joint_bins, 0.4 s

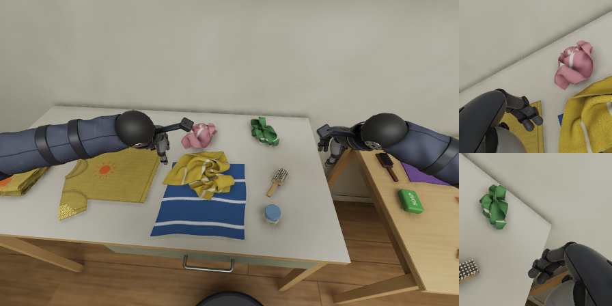R joints 61 68 -67 119 48 -70 59, 524 -297 192, 0 1 -100, 100 -9 0, 43, tips 15 18 124, 24 76 125, 6 76 125, -10 40 66, -22 39 60. L joints 81 51 -89 119 45 -83 86, 529 201 193, 0 0 -100, -97 -26 0, 43, tips 14 -18 124, 24 -76 126, 6 -76 125, -10 -40 66, -21 -39 60. Torso joints 783. Base. Head 0 49. Camera 129 1 652, 66 0 -75, 0 -100 0

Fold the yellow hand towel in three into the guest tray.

128 129 128 129 128 128 128 116 128 128 128 128 128 128 128 128 128 128 128 128 128 128 128 128 128 128 128 128 128 128 113 128 128 128 128 128 128 128 128 128 128 128 128 128 128 128 128 128 128 156 128 128
